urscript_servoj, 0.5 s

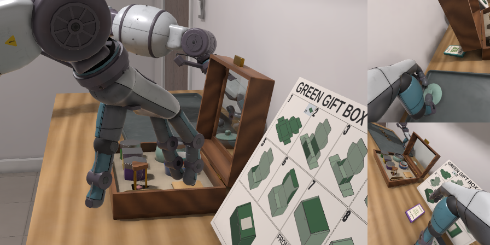R joints 95 88 -48 99 105 -70 -22, 647 -565 165, 0 0 -100, 85 53 0, 119, tips 21 -14 152, 30 130 154, 6 130 155. L joints 130 34 -106 68 110 -45 -15, 956 142 32, 0 0 -100, -72 70 0, 15, tips 24 -33 133, 26 -83 135, 8 -54 93. Torso joints 351. Base. Camera 582 -1235 423, 17 95 -26, 98 -17 1
servoj([1.6628, 1.5408, -0.8402, 1.7324, 1.8295, -1.2208, -0.3796]) # right
rq_move(0) # right
set_thumb([0.021, -0.014, 0.152]) # right
set_index([0.030, 0.130, 0.154]) # right
set_middle([0.006, 0.130, 0.155]) # right
servoj([2.2657, 0.5866, -1.8496, 1.1930, 1.9123, -0.7847, -0.2704]) # left
rq_move(223) # left
set_thumb([0.024, -0.033, 0.133]) # left
set_index([0.026, -0.083, 0.135]) # left
set_middle([0.008, -0.054, 0.093]) # left
set_torso([0.351])
set_base([0.000, 0.000, 0.0000])

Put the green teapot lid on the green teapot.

set_thumb([0.021, -0.013, 0.152]) # right
servoj([2.2514, 0.5864, -1.8472, 1.1923, 1.9044, -0.7746, -0.2715]) # left
set_thumb([0.024, -0.034, 0.133]) # left
set_middle([0.008, -0.054, 0.094]) # left
set_base([0.000, 0.000, -0.0001])
